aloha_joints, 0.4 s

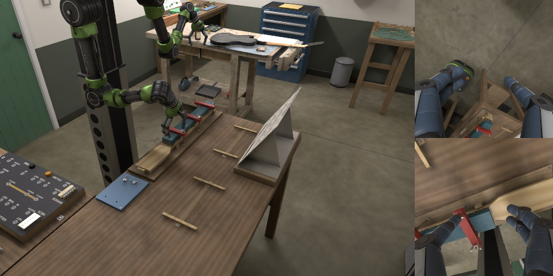R joints -5 -5 116 37 -93 119, 437 -121 1008, 0 -1 -100, -27 -96 1, 81, tips 0 -50 145, 12 48 146, -12 48 147. L joints 98 19 110 39 -108 131, 79 701 1147, 0 0 -100, 87 50 0, 71, tips 0 45 145, 12 -43 146, -12 -44 146. Torso joints 782. Base. Camera 1129 -1088 1787, -39 72 -57, 88 48 2
[1.713, 0.336, 1.927, 0.676, -1.878, 2.288, 0.57, 0.000, 0.045, 0.145, 0.012, -0.043, 0.146, -0.012, -0.044, 0.146, -0.095, -0.088, 2.017, 0.639, -1.625, 2.072, 0.64, 0.000, -0.050, 0.145, 0.012, 0.048, 0.146, -0.012, 0.048, 0.147, 0.782, 0.000, 0.000, 0.000]

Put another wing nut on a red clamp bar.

[1.713, 0.335, 1.929, 0.676, -1.879, 2.289, 0.57, 0.000, 0.046, 0.145, 0.012, -0.043, 0.146, -0.012, -0.043, 0.146, 0.075, -0.112, 2.043, 0.694, -1.712, 1.963, 0.38, 0.000, -0.031, 0.130, 0.012, 0.029, 0.131, -0.012, 0.030, 0.131, 0.782, 0.000, 0.000, 0.000]
